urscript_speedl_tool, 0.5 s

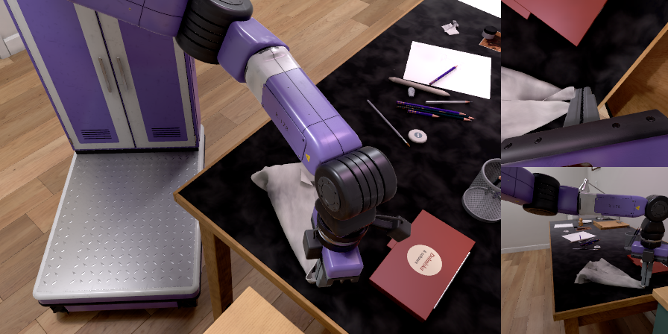R 131 661 310, 0 100 0, 11 0 -99, 2. Camera 1436, 1 77 64, 100 -1 0

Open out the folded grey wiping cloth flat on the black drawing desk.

speedl(in_tool([0.001, 0.001, -0.002, 0.00, 0.00, 0.00]), a=5)
rq_move(205)
